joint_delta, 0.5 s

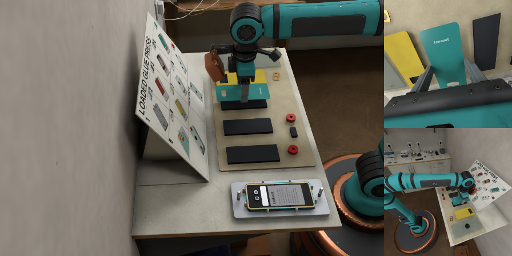R joints -12 -9 103 0 86 -8, 550 105 66, 0 0 -100, -34 94 0, 71. Camera 380 974 832, 25 -64 -73, -95 -31 -5

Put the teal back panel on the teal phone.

R453490508500502553498
